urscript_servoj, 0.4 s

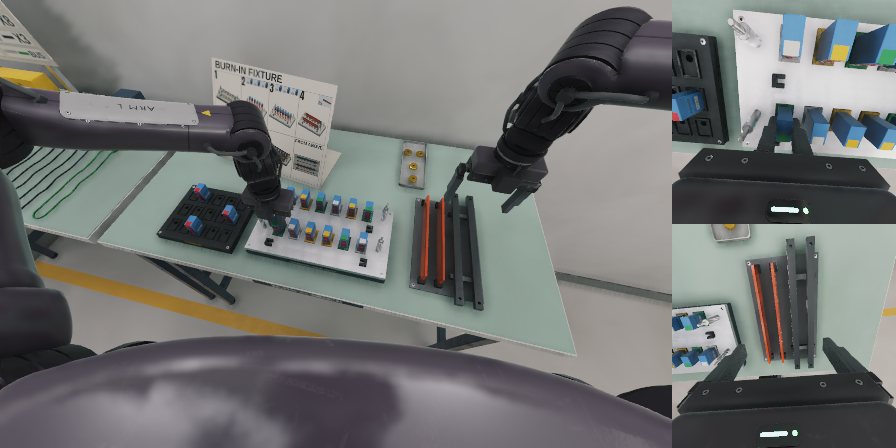R joints 136 48 -136 109 -72 24 152, 463 -275 199, 0 0 -100, -17 -99 0, 110. L joints 107 39 -122 106 -67 7 146, 460 184 72, 0 1 -100, -16 -99 -1, 19. Torso joints 754. Base. Camera 126 5 602, 54 4 -84, 7 -100 0
servoj([2.3816, 0.8458, -2.3722, 1.9067, -1.2635, 0.4258, 2.6573]) # right
rq_move(0) # right
servoj([1.8711, 0.6734, -2.1245, 1.8485, -1.1742, 0.1224, 2.5407]) # left
rq_move(211) # left
set_torso([0.754])
set_base([0.000, 0.000, 0.0000])

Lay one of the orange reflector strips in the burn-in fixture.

servoj([1.8713, 0.6750, -2.1244, 1.8507, -1.1742, 0.1211, 2.5411]) # left
rq_move(184) # left
set_base([0.000, 0.000, -0.0001])
